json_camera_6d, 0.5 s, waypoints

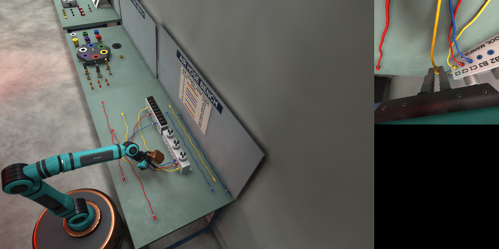R -205 283 1489, 59 62 52, 21 -74 64, 13. Base. Camera 1450, 9 -63 -77
{"arm": {"position": [-0.205, 0.283, 1.489], "rotation": [-0.780, 0.267, 0.565, 0.209, -0.741, 0.639], "gripper": 0.013}, "base": [0.000, 0.000, 0.000]}

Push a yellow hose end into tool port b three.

{"arm": {"position": [-0.151, 0.230, 1.571], "rotation": [-0.724, 0.633, 0.273, -0.425, -0.722, 0.546], "gripper": 0.000}, "base": [0.000, 0.000, 0.000]}
